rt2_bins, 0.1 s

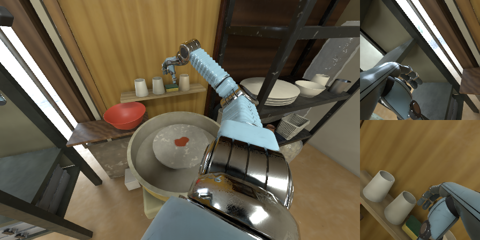R 458 -689 338, 11 -8 -99, 83 -54 13, 108, tips 16 27 126, 25 151 127, 7 151 127, -11 152 122, -28 154 105. L 600 -101 453, 0 0 -100, -100 0 0, 108, tips 16 -23 126, 25 -155 127, 6 -155 127, -11 -156 122, -28 -156 103. Camera 70 -77 580, 36 -70 -62, -89 -46 0

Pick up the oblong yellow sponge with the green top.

0 136 113 121 127 126 117 0 128 128 128 128 128 128 128 128 128 128 128 128 128 128 128 128 127 128 128 128 128 0 128 128 128 128 128 128 128 128 128 128 128 128 128 128 128
